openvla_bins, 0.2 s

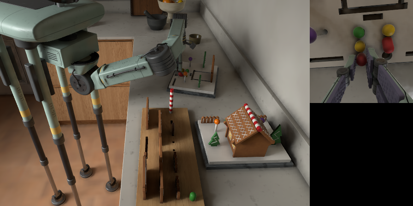R 128 -199 1339, 3 81 59, -34 56 -76, 18. Base. Camera 682, 0 -81 -59

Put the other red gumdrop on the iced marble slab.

128 131 130 128 128 128 32 128 128 128
